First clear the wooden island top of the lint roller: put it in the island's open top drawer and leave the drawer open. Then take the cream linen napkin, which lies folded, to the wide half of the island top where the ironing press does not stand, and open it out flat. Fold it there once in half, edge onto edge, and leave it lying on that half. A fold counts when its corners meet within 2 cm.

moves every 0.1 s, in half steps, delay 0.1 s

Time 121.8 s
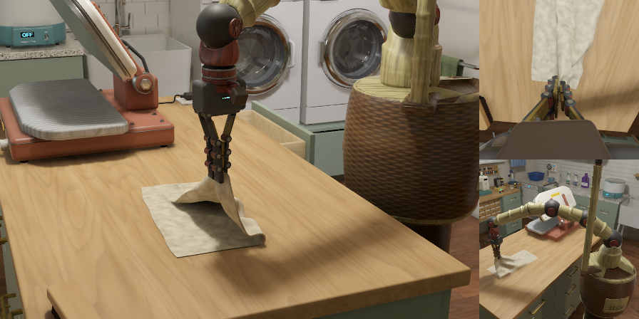C518 R492615580500600500586500551002e555512659

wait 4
R503496503
hold
hold
R491512495
R480530487
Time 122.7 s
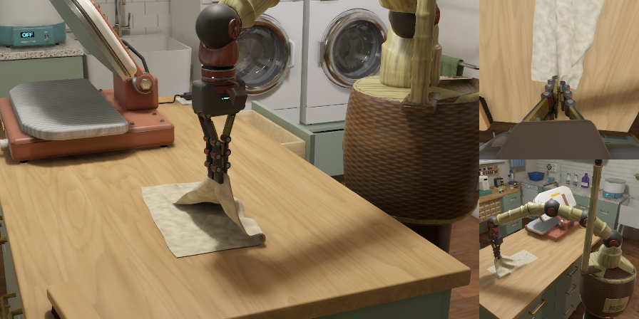C518 R491615580500600500586500551002e555511659

R471546481
R468546482
R470544483
R474542484497500503500
R477542484495500506500
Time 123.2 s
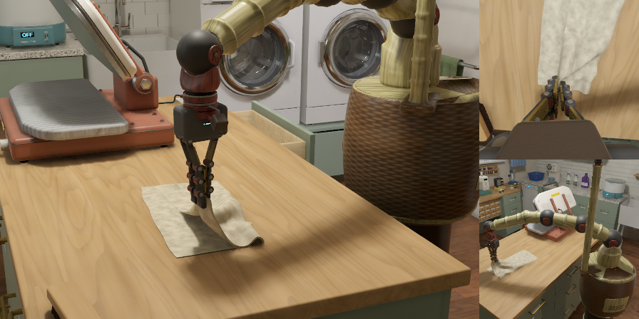C518 R483627575501600500586499551002e549529655

R477540487493500507500
R478540488493500507500
R480540490492500506500
R481536491492500506500
R486530492493500507500
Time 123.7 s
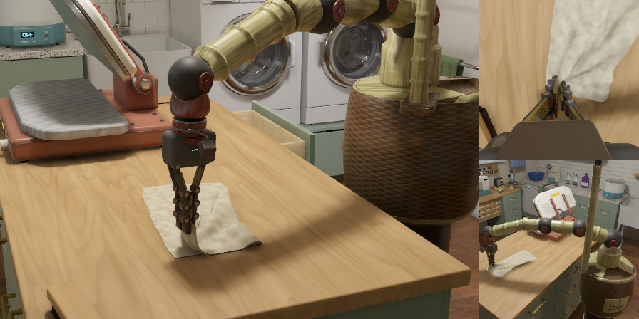C518 R476638571496600495586506551002e546543653

R494514497
R503502503497500503500
hold
hold
hold
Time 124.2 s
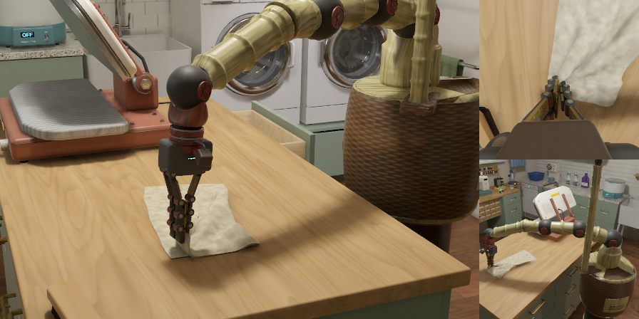C518 R474641569493600493586509551002e545547653

R506500505500500500532
hold
hold
hold
hold
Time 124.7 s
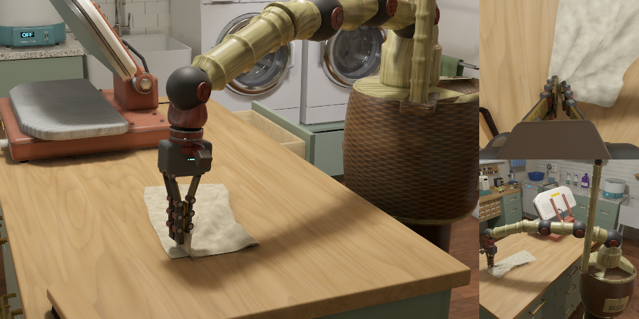C518 R474642569494600493586509551007e545547653

hold
hold
R507494507
hold
hold
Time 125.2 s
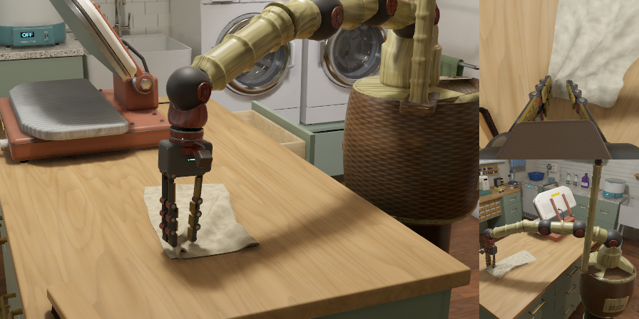C518 R474642569494600493586509551034e545547653

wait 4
R507496507
hold
R507494507
hold
hold
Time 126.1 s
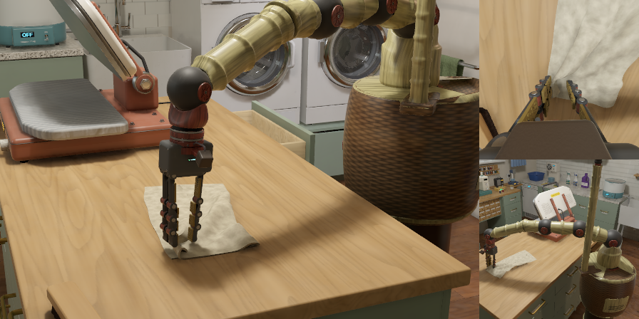C518 R474642570494600493586509551034e546546653

R506470505500500500503
R505442510500500500508
R503420530500498500500
R503426559503498497511
R498448588504496496500
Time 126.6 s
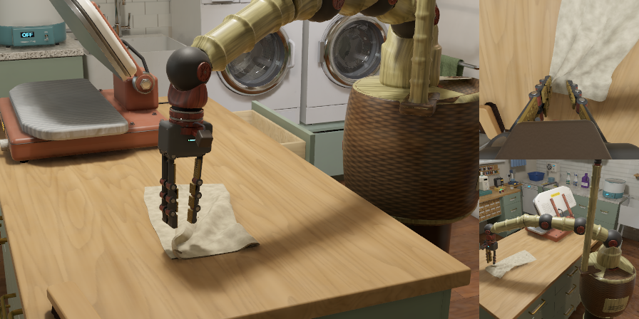C518 R474631573494600493585509552035e546537655

R495474604507496495510
R494490614508494494500
R494492611508494494503
R492494612507494495500
R494500614507494495500
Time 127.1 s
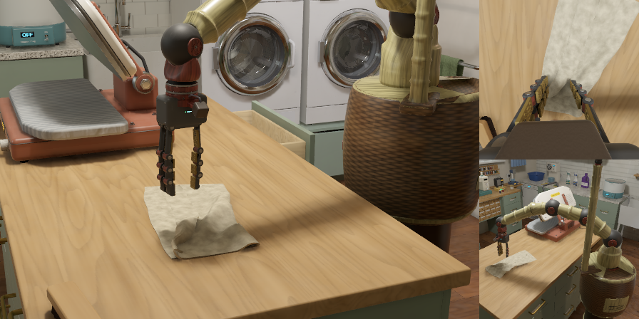C518 R472626600498600497583503556050e545515667

R495504612506494497500
R494508611503494500504
R492514609
R492518609501496499500
R495520604501494499500
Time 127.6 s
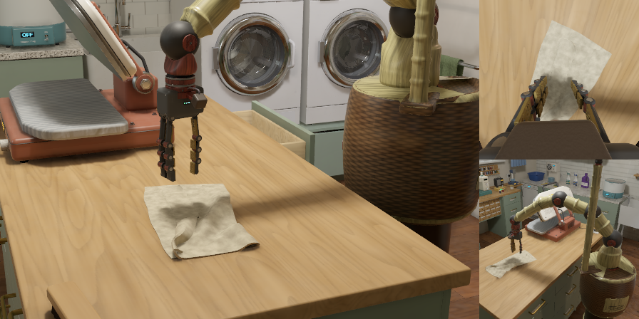C518 R469629628499600499580501559054e543504681

R494518592
R497512571501496501500
R498506550
R500500524
hold
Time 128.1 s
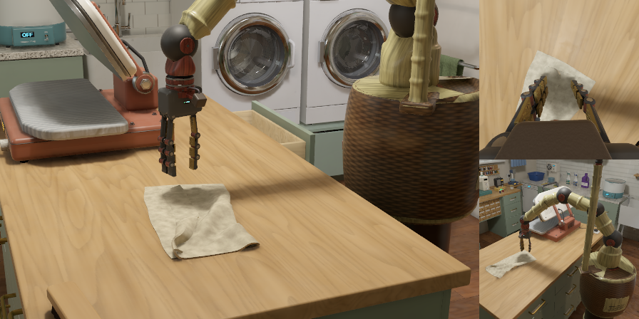C518 R468633647500600499578501562054e541500691

R503496500
hold
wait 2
R503496500
R501496499
hold
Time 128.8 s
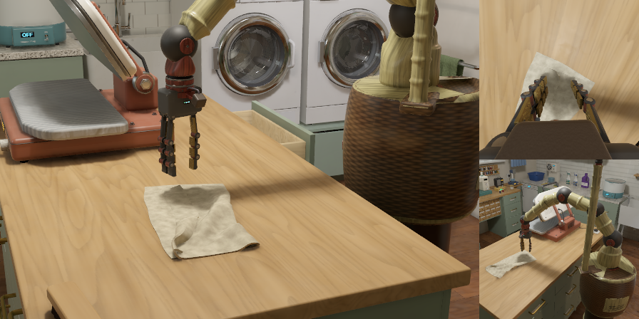C518 R468633648500600500578500562054e541500691

hold
hold
R501504501500492500500
R499514499500484500494
R494524497500476500500
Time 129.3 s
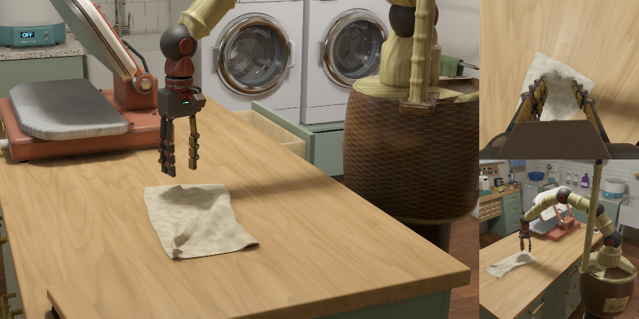C518 R467634647500600500577500564054e540500691

R493528496499470501491
R493528499499470501500
R494524497499472501489
R496516499499478501500
R500512500499486501500
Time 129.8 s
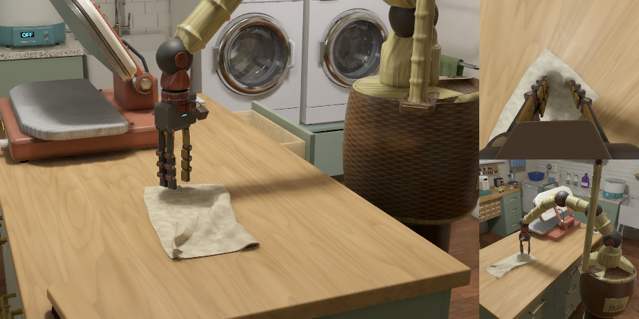C518 R465641646500600499559501580043e537506690

R500504500
R501498501500498500500
hold
hold
R503498500
